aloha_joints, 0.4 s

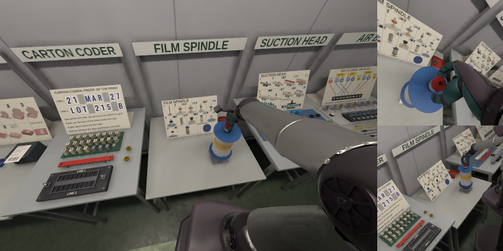R joints -12 2 -5 115 -6 26 9, 495 62 338, -1 -1 -100, 100 5 -1, 54, tips 15 12 124, 24 81 125, 6 81 125, -10 40 66, -22 39 60. Torso joints 662. Base. Head 13 48. Camera 18 171 826, 65 15 -74, 22 -98 0
[-0.212, 0.041, -0.085, 2.006, -0.107, 0.460, 0.158, 0.56, 0.015, 0.012, 0.124, 0.024, 0.081, 0.125, 0.006, 0.081, 0.125, -0.010, 0.040, 0.066, -0.022, 0.039, 0.060, 0.662, 0.000, 0.000, 0.000, 0.224, 0.838]

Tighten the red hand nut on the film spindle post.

[-0.014, 0.099, -0.049, 1.943, 0.604, 0.630, -0.991, 0.56, 0.015, 0.012, 0.124, 0.024, 0.081, 0.125, 0.006, 0.081, 0.125, -0.010, 0.040, 0.066, -0.021, 0.039, 0.060, 0.662, 0.000, 0.000, 0.000, 0.222, 0.838]
